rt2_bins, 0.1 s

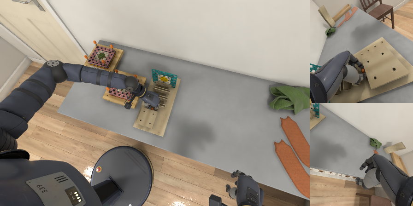R 470 -386 197, 0 0 -100, 99 12 0, 15, tips 15 26 124, 15 68 126, 6 43 74, -10 40 66, -22 39 59. L 526 70 25, -8 -3 -100, -43 90 1, 5, tips 15 -31 125, 16 -59 126, 7 -44 68, -9 -40 60, -21 -40 54. Base. Camera 368 -139 794, 23 27 -93, 67 -74 -5

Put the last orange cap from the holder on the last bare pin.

0 128 128 128 128 128 128 214 128 128 128 128 128 128 128 128 128 128 128 128 128 128 128 128 128 128 128 128 128 231 128 129 128 127 127 128 128 128 128 128 128 128 128 128 128 128 128 128
